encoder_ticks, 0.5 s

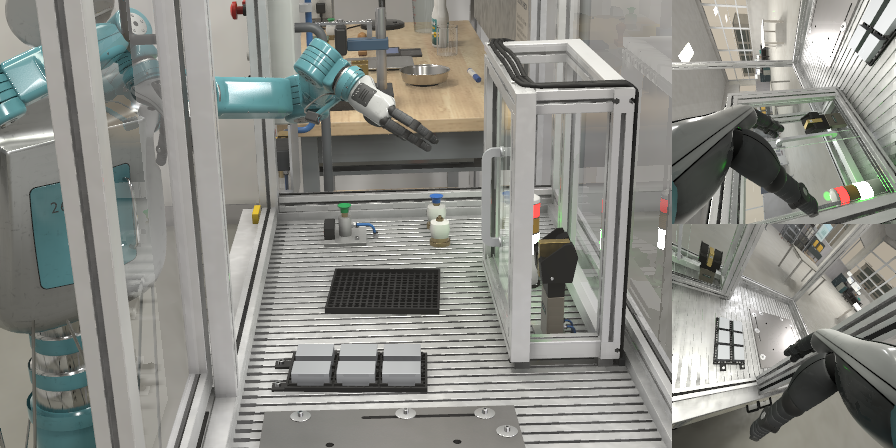R joints 124 8 -77 110 -99 105 -80, 408 34 343, 0 0 -100, 100 0 0, 96, tips 15 -12 123, 21 106 124, 4 106 125. L joints 38 76 -6 127 43 -76 -5, 518 452 312, 41 63 -66, -89 45 -13, 96, tips 15 12 123, 21 -106 124, 4 -106 125. Torso joints 250. Camera 1726 -880 818, -68 64 -35, 69 72 -4
3457,2134,1171,3298,922,3240,1133,96,15,-12,123,21,106,124,4,106,125,2482,2913,1984,3495,2537,1182,1996,96,15,12,123,21,-106,124,4,-106,125,250

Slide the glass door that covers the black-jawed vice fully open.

3456,2134,1170,3299,921,3239,1134,96,15,-12,123,21,106,124,4,106,125,2600,2912,1744,3519,2380,1310,1923,96,15,12,123,21,-106,124,4,-106,125,251
